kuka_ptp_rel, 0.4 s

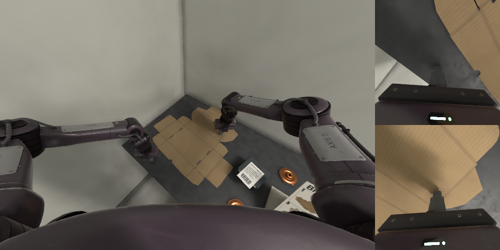R joints 80 22 -119 54 -58 10 -52, 584 -218 24, 0 0 -100, 0 -100 0, 0. L joints 74 46 -110 100 -60 -17 -39, 409 209 20, 0 0 -100, -1 -100 0, 0. Torso joints 859. Base. Head 0 53. Camera 132 1 711, 60 0 -80, 0 -100 0

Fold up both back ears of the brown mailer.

R: PTP_REL {A1 0.77, A2 15.64, A3 5.37, A4 26.42, A5 -2.79, A6 -13.01, A7 27.75}
R: GRIP(0.4)
L: PTP_REL {A1 6.33, A2 -9.13, A3 -2.68, A4 -17.44, A5 -0.31, A6 12.13, A7 -26.76}
L: GRIP(0.4)
